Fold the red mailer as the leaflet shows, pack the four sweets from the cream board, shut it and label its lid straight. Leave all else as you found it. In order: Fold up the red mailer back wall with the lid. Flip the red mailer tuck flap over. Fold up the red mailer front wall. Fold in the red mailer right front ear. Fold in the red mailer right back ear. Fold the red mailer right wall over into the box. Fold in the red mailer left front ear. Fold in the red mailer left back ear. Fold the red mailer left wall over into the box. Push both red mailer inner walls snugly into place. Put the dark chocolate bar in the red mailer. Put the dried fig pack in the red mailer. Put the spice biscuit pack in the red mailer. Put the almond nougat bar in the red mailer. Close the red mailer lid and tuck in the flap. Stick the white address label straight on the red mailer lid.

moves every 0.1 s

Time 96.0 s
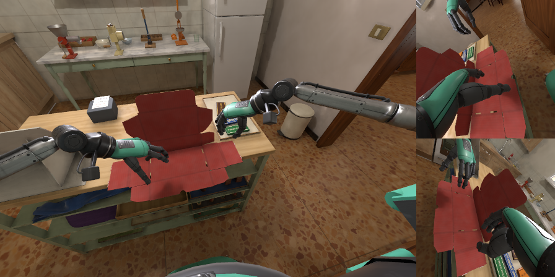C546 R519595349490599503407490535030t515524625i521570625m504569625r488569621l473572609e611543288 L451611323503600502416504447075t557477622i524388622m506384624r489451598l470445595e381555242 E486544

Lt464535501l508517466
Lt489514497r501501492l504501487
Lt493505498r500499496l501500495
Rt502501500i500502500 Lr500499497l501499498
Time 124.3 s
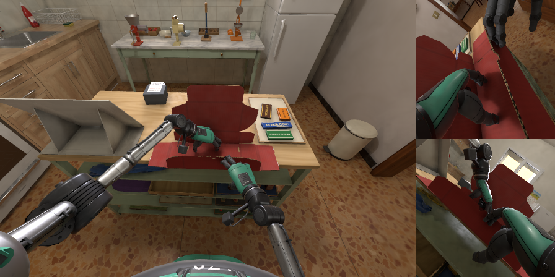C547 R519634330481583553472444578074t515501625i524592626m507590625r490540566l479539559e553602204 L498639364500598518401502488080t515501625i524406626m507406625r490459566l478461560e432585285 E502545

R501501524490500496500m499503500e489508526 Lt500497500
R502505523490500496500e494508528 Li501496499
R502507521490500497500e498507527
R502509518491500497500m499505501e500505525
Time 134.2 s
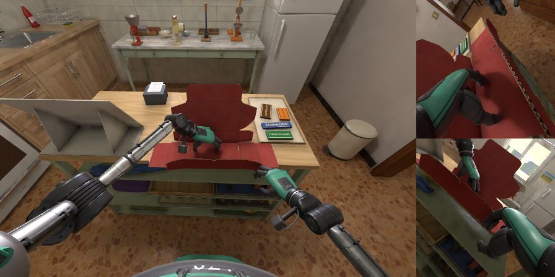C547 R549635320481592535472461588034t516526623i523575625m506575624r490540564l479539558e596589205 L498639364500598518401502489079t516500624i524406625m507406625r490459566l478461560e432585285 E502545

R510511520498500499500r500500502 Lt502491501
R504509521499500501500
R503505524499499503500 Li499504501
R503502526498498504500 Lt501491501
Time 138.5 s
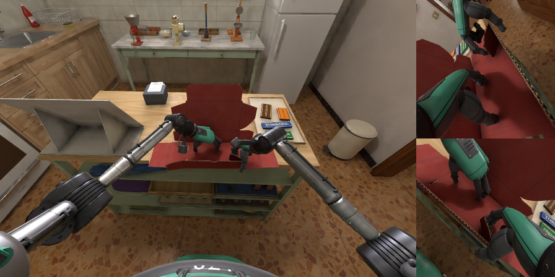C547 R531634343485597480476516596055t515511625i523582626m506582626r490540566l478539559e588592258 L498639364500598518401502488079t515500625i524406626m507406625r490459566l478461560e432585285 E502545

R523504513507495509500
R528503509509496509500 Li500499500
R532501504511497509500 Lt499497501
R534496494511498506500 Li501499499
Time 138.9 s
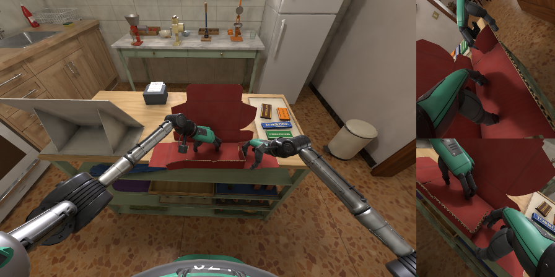C547 R543634345474596493470499595055t515511625i524581626m506582626r490540566l478539559e596590251 L498639364500598518401502488079t515500625i523407626m507406625r490459566l478461560e432585285 E502545

R532492483511499503500
R520494472516498501500
R507499465522497500500 Li501498500
R499502462526496500500 Lt499496500
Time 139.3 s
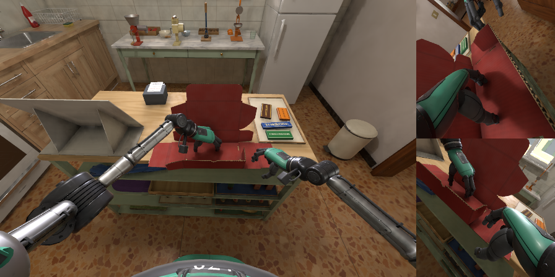C547 R550632333473594519467472590055t515511625i524581626m506582626r490540566l478539559e607585231 L498639364499598518401501488079t515501625i524407625m507406625r490459566l478461560e432585285 E502545

R496502463525497501500
R487503472519498501500 Lt500497500i501498500
R477505483513498500500 Li501498500
R471506495
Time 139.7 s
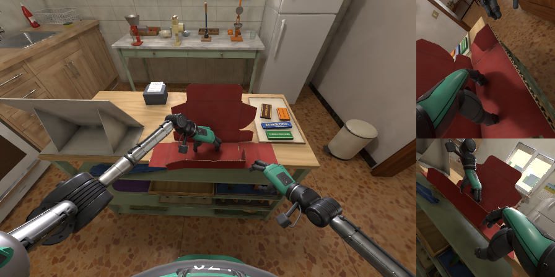C547 R543632323472586542464450579055t515511625i524581626m506582626r490540566l478539559e605584212 L498639364499598518401501488079t515500625i524406625m507406625r490459566l478461560e432585285 E502545

R472505503 Lt500498500
R481504512
R490504517 Li501497501
R496502520
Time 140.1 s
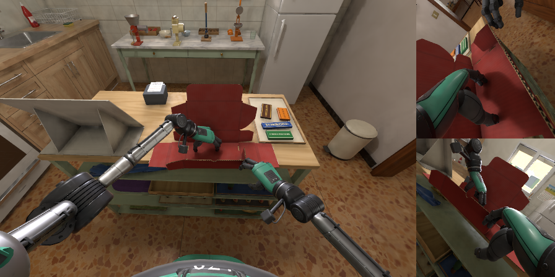C547 R536634327472586542464450579055t515511625i524581626m506582626r490540566l478539559e597591214 L498639364500598518401502488079t515500624i524406626m507406625r490459566l478461560e432585285 E502545

R497502518
R499501512
R500502506500500500500
Rm500506501 Li501497499
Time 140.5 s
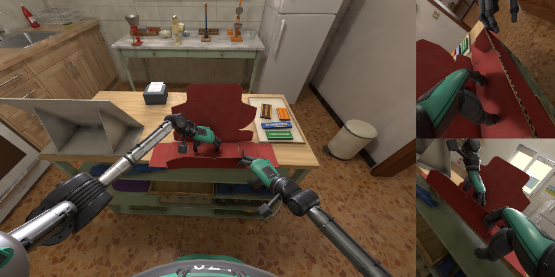C547 R536633330471586542464449578053t515511625i524581626m507577625r490540566l478539559e597593218 L498639364500598518401502488079t515500624i523406626m507406625r490459566l478461560e432585285 E502545

Rm499507501 Lt500499500
R501502505m499508501
Rm499509501
Lt500499501
Rm499510501
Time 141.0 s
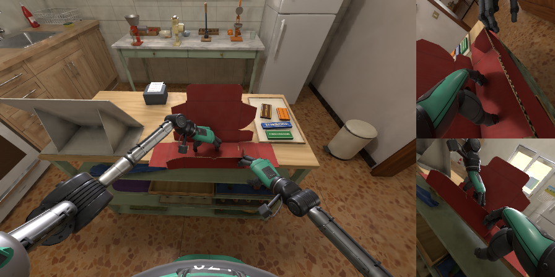C547 R536633330471586542464449578053t515511625i524581626m507578625r490540566l478539559e597593218 L498639364500598518401502488079t515500624i523406625m507406625r490459566l478461560e432585285 E502545

R501502504t500502500i500497500m499501501 Lt500500501
R501502501t500508499i500492499m500493500
R502501497t500512499i500488499m500489500
R509499493t500512500i500489500m500494500
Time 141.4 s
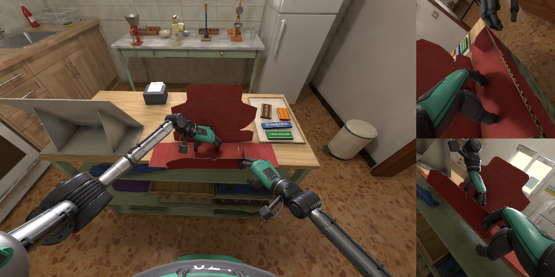C547 R536633328471586542464450578035t515520624i524571625m507570625r490540566l478539559e597592216 L498639364499598518401502488079t515500625i524407625m507406625r490459566l478461560e432585284 E502545

R519495492t500509500i500496500m500495500
R530491493t500502500i500497500 Lt500500499
R537489498497501501500m500499500
R538485512492503501500t501505499i500495499m500497499r500500499l501500499
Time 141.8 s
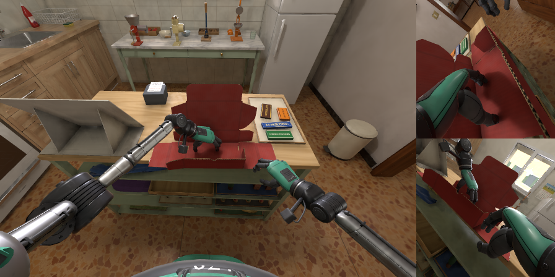C547 R550629326471587540465452580027t515525624i524567625m507567625r490540566l478539559e608582214 L498639364500598518401502488079t515501624i524406625m507406625r490459566l478461560e432585285 E502545

R536483528486505500500t500501500i500499500m500499500r500501500l501500500
R534482539482506500500t500503500i500499500m500497500r500500499e516487539 Li501496499
R530483544481507502500t500499501i500502501m500501501r500500501e508493545
R520486549482507504500i500501500m500501500e496504549
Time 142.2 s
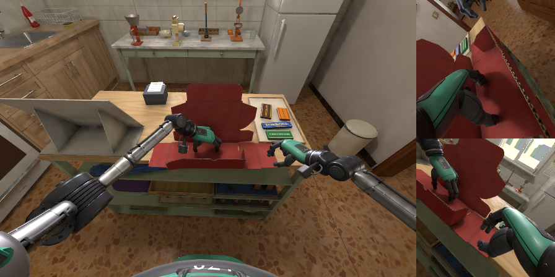C547 R563622341472594520474473593024t515527624i524566626m507566626r490540566l479539559e615576229 L498639364500598518401502488080t515501624i524406625m507406625r490459566l478461560e432585285 E502545

R509489554484506506500e484513554 Li501496500
R499494556487505508500 Lt500500501
R494499555489505508500
R492509549492505506500
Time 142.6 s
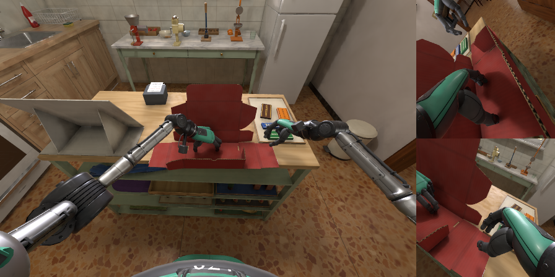C547 R563619360463593505482488598025t515527625i524566625m507567625r490540566l479539559e606581253 L498639364500598518401502488079t515501624i524406625m507406625r490459566l478461560e432585285 E502545

R492517544494504503500
R492524540496504501500
R491526536497504501500
R486525528497504500500
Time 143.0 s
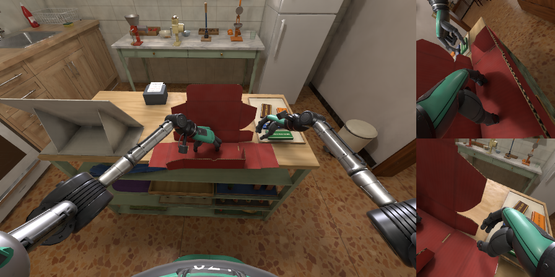C547 R559628377458591499488496599025t515527625i524566625m507567625r490540567l479539559e593582269 L498639364499598518401502488079t515501625i524406625m507406625r490459566l478461560e432585285 E502545

R482521520 Li501495500
R480517510500502499500
R482512502
R490508492 Lt500501499
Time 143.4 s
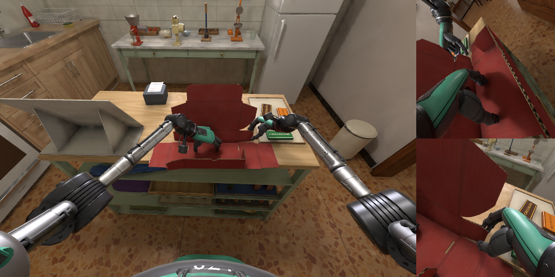C547 R551633380459591499490496599025t515527625i524566625m507567625r490540567l479539559e586583274 L498639364500598518401502488079t515500625i524406626m507406625r490459566l478461560e432585285 E502545

R499505484500500498500
R504503480500500497500
R503503480
R502503487500500499500 Lt499501500
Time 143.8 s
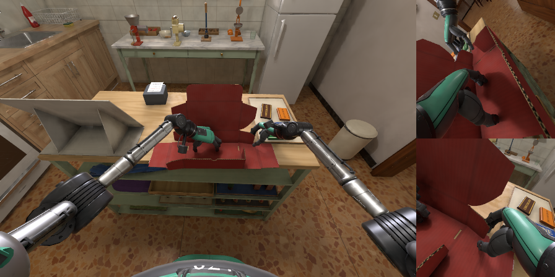C547 R552634372462592500491496599025t515527625i524568625m507567625r490540567l479539559e592586266 L498639364500598518401502488079t515500624i524406626m507406625r490459566l478461560e432585285 E502545

Li500495499
hold
Ri500498500
Lt500501501i501495499
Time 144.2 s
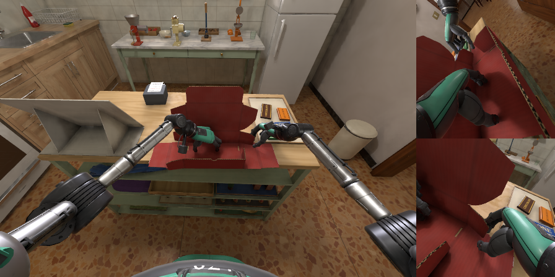C547 R552634370462593500491496599026t515527625i524568626m507567625r490540567l479539559e592586265 L498639364500598518401502488080t515501624i523406626m507406625r490459566l478461560e432585284 E502545

Ri500497500 Lt500500501
Ri499497500
R501502502 Li501495499
Ri499497499
hold
